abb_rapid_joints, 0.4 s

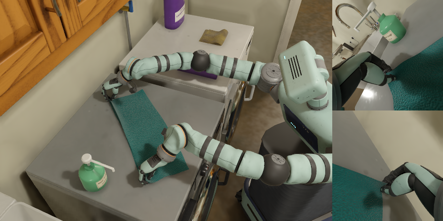R joints 105 68 -62 50 82 -69 52, 808 -457 18, 17 -7 -98, 91 -37 19, 0, tips 11 33 104, 18 46 106, 3 45 105. L joints 126 21 -81 44 86 -85 90, 784 -22 18, 15 2 -99, -97 -17 -15, 2, tips 14 -33 105, 18 -48 106, 3 -47 106. Torso joints 54. Camera 893 500 892, -23 -65 -72, -93 36 -3
T_ROB_R: MoveAbsJ [104.6,67.6,-61.9,49.6,82.2,-68.7,51.5], vmax, fine, tool0;
T_ROB_R: g_MoveTo 0.0;
T_ROB_R: Set_thumb [11.0,33.1,104.4];
T_ROB_R: Set_index [17.9,46.1,105.7];
T_ROB_R: Set_middle [3.3,44.9,105.0];
T_ROB_L: MoveAbsJ [126.1,21.4,-81.0,44.0,85.9,-85.1,90.3], vmax, fine, tool0;
T_ROB_L: g_MoveTo 2.2;
T_ROB_L: Set_thumb [14.4,-32.6,104.7];
T_ROB_L: Set_index [17.8,-47.7,106.0];
T_ROB_L: Set_middle [3.3,-47.1,106.1];
Set_torso [53.9];

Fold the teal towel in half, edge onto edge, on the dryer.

T_ROB_R: MoveAbsJ [104.4,67.4,-61.9,49.2,80.0,-66.0,51.3], vmax, fine, tool0;
T_ROB_R: g_MoveTo 15.5;
T_ROB_R: Set_thumb [14.2,23.5,104.7];
T_ROB_R: Set_index [17.2,55.1,103.8];
T_ROB_R: Set_middle [3.3,52.4,105.3];
T_ROB_L: MoveAbsJ [126.1,20.9,-81.5,42.9,83.8,-83.3,89.7], vmax, fine, tool0;
T_ROB_L: g_MoveTo 17.4;
T_ROB_L: Set_thumb [11.4,-21.6,103.6];
T_ROB_L: Set_index [17.8,-53.6,104.9];
T_ROB_L: Set_middle [3.1,-54.7,104.5];
